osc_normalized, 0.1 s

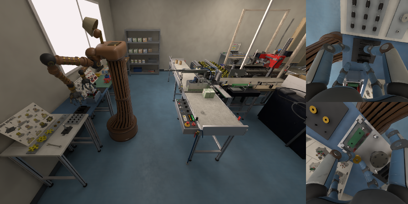R 447 -50 182, -12 0 -99, 7 100 0, 21, tips 0 -22 178, 115 0 177, 1 19 178, -116 0 177. L 387 388 195, 0 0 -100, 61 79 0, 66, tips 0 42 179, 43 0 179, 0 -43 179, -43 0 179. Base. Camera -602 1650 1101, -1 -82 -58, -100 1 0

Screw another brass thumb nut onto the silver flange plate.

[0.000, 0.000, 0.000, -0.003, -0.004, -0.294, 0.93, 0.000, 0.000, 0.000, 0.000, 0.000, 0.000, -0.009, -0.002, -0.001, 0.000, 0.000, 0.000, 0.000, 0.000, 0.000, 0.000, 0.000, 0.000, 0.33, 0.000, 0.000, 0.000, 0.000, 0.000, 0.000, 0.000, 0.000, 0.000, 0.000, 0.000, 0.000, 0.000, 0.000, 0.000]
